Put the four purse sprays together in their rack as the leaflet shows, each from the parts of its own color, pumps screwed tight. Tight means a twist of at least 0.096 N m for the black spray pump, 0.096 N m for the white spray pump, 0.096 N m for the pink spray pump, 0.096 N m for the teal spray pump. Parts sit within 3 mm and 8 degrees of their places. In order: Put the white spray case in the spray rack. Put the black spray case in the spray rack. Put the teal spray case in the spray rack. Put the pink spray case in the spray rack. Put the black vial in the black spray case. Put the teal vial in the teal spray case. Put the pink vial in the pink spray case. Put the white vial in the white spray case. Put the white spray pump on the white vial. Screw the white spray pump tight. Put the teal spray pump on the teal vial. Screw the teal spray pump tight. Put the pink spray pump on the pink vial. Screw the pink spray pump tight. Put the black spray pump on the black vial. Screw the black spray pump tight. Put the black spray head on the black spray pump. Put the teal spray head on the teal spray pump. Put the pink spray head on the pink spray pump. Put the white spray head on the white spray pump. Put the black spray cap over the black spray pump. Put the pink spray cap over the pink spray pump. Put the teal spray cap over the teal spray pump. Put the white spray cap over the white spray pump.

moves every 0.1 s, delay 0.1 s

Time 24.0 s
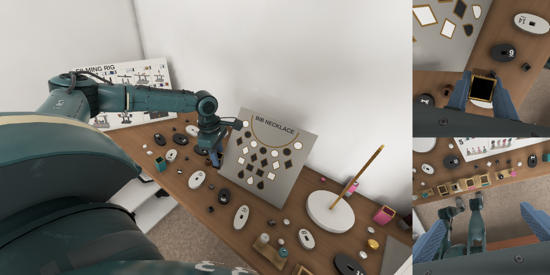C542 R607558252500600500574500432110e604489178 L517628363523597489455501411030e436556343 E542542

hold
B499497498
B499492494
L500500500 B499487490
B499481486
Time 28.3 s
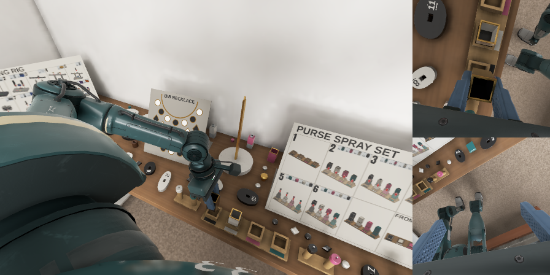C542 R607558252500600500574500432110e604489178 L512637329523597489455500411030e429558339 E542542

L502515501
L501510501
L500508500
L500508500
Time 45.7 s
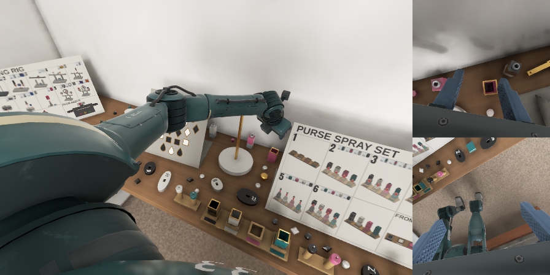C542 R607558252500600500574500432110e604489178 L572625394538583540560511420051e483566344 E542542

L502520488494504500500
L502520488494504499500e503505497
L503518489494503498500
L502510493496502498500
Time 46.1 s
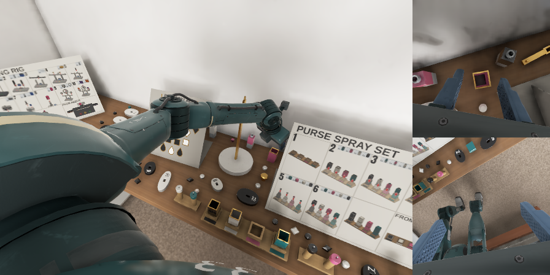C542 R607558252500600500574500432110e604489178 L574634389541586530555504416051e485569342 E542542

hold
hold
L500500500
L500501501500499501500
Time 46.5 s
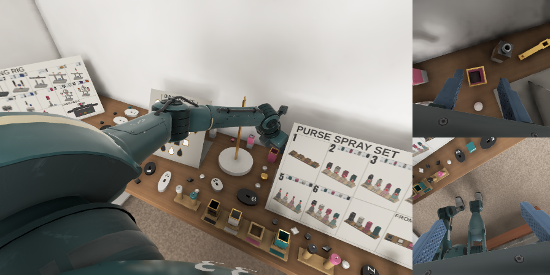C542 R607559252500600500574500432110e604489178 L574636387543586527553500415051e485570341 E542542

L502505503500495501500
L504509506500491500500
L504511508500489500500
L504511507500489500500
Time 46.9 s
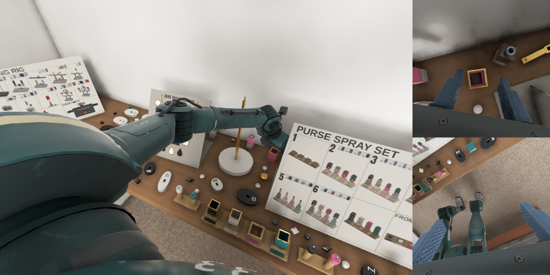C542 R607559252500600500574500432110e604489178 L575639389540587529559500419051e488571340 E542542

L503513504500493500500
L501515501
L500516501
L500516500
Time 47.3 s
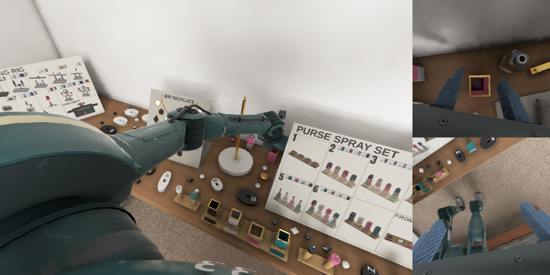C542 R607559252500600500574500432110e604489178 L576645391537587533567500426051e495574336 E542542

L500513499
L500507500
L500503500
L500501500
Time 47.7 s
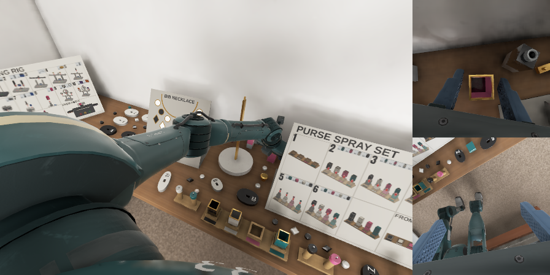C542 R607559252500600500574500432110e604489178 L576650390537587533567500426051e496576334 E542542

hold
L500500500500500500460
L500500500500500500460
L500500500500500500460
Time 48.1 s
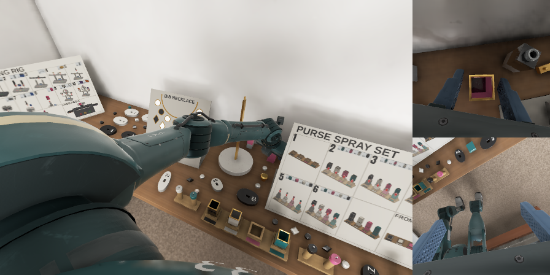C542 R607559252500600500574500432110e604489178 L576650390537587533567500426042e497576334 E542542

L500500500500500500460
L500500500500500500465
hold
hold
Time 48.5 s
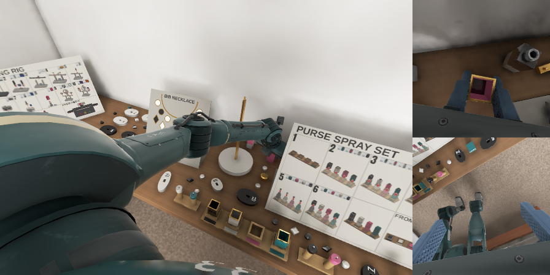C542 R607559252500600500574500432110e604489178 L576650390537587533567500426030e497576334 E542542

hold
L500490500
L500481500
L500477501
L500478500
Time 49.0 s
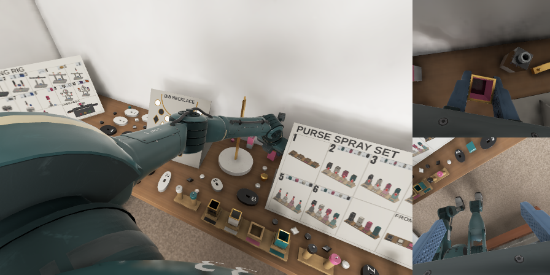C542 R607559252500600500574500432110e604489178 L576644391537587533567500426030e493574337 E542542

L500478500
L500478501
L500478504499498501500
L501481506498497502500e506486503
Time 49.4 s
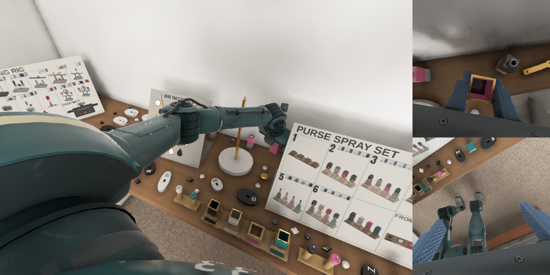C542 R607559252500600500574500432110e604489178 L576635391537587533568500426030e491571339 E542542

L500482511498495504500
L496485514499493506500
L492485514499492507500
L489484513500493508500
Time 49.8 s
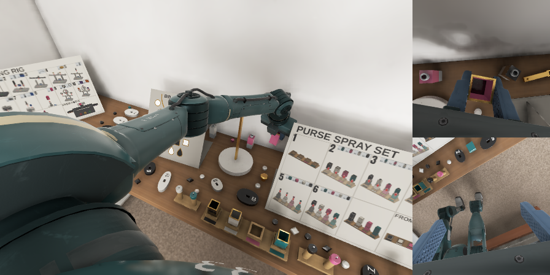C542 R607559252500600500574500432110e604489178 L575628396528590534574503432030e495565340 E542542

L489482510499494509500
L490482506497495509500
L491481502496497508500
L493480499495499506500
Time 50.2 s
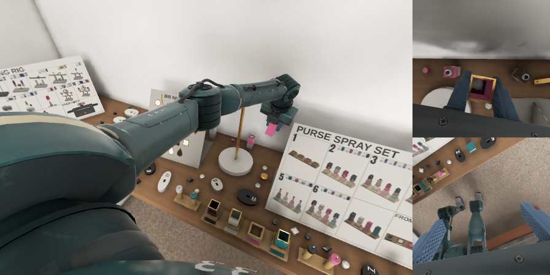C542 R607559252500600500574500432110e604489178 L570620399513594532578510438030e502559338 E542542

L492480497495502504500
L489480497495503502500
L480479497495502501500
L473476495496500501500
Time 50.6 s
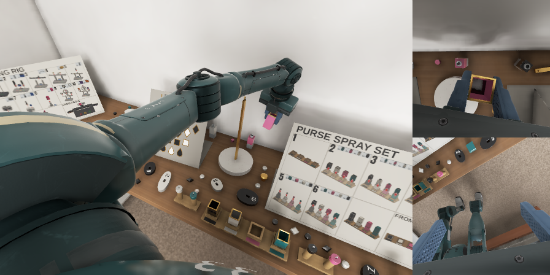C542 R607559252500600500574500432110e604489178 L566611398509596525576510436030e501555340 E542542

L481466491497498502500
L497456486496497503500
L512453480495497503500e515473497
L520456476496497503500
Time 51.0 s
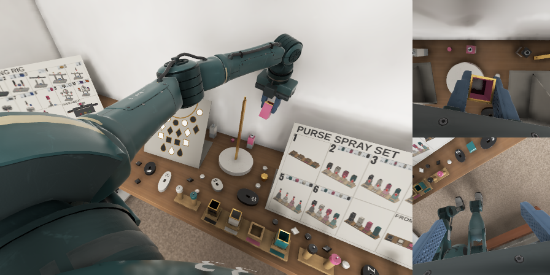C542 R607559252500600500574500432110e604489178 L561595393506598520577508437030e492549344 E542542

L523461472497497502500
L525466467497497501500
L523473462497497501500
L521478456498498501500
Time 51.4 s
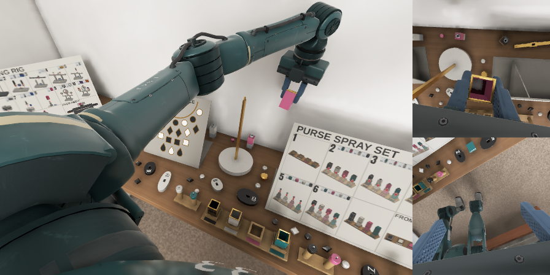C542 R607558252500600500574500432110e604489178 L571579380502599515580507440030e502539341 E542542

L516487452498498500500
L510497449499497499500e498503502
L501508450e490507506
L494515451500498499500e487514508
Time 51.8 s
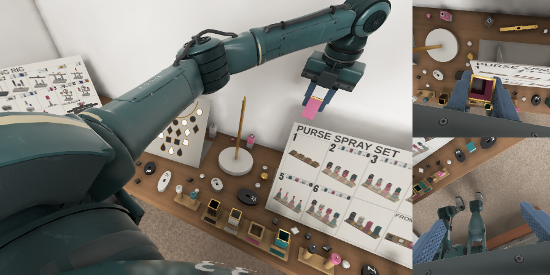C542 R607558252500600500574500432110e604488178 L576574359502599514582507443030e504538339 E542542

L488522454500497498500e484519508
L484528457501498497500
L480531462502498497500
L477534466503498497500
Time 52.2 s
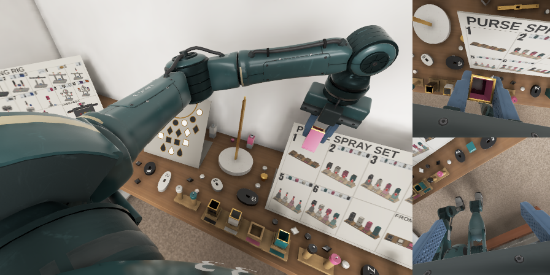C542 R607558252500600500574500432110e604489178 L569586337505598517584505446030e495548344 E542542

L476536470504498496500
L475538472505498495500
L474539475505498495500
L474540478506498495500
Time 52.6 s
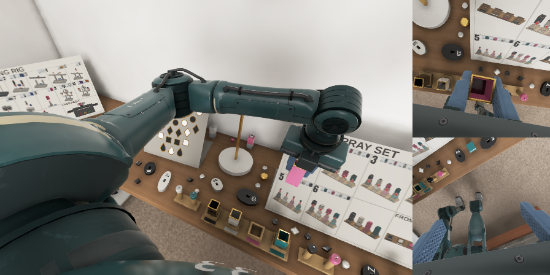C542 R607558252500600500574500432110e604489178 L560600326511596524586503449030e488556345 E542542

L474541481507498495500e482520499
L475543483507498495500e484520497
L478544487508498494500e485524495
L481545490508498494500e487525493
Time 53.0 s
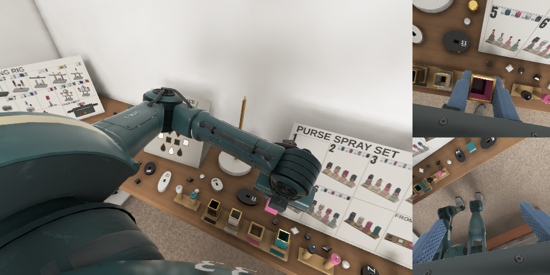C542 R607558252500600500574500432110e604489178 L548621318518591536588501453030e478568344 E542542

L487544493507498495500e491525491
L494539497505498496500e496520491
L498524499
hold
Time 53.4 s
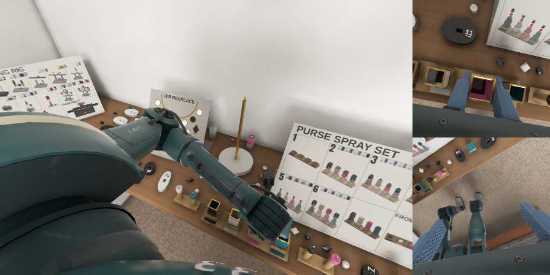C542 R607558252500600500574500432110e604489178 L544637316522587544589500455030e476576341 E542542

hold
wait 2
L500500500
L500505500
L499513500501501500500
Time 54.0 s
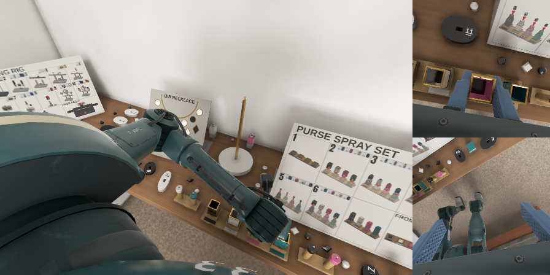C542 R607558252500600500574500432110e604489178 L544637316522587544589500455030e476577340 E542542

L499515500
L500513500
L500509500
L500507500
